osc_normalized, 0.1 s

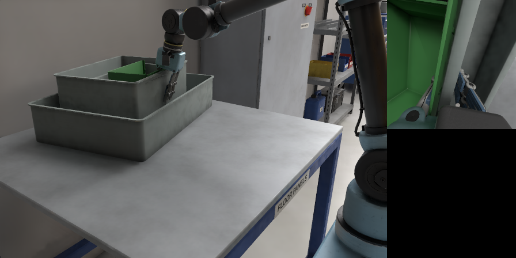R 977 15 119, 21 6 -97, -94 -25 -22, 21. Camera 185 920 448, 55 -75 -36, -81 -59 0

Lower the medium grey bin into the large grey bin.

[-0.001, -0.001, -0.090, 0.000, 0.000, 0.000, 1.00]
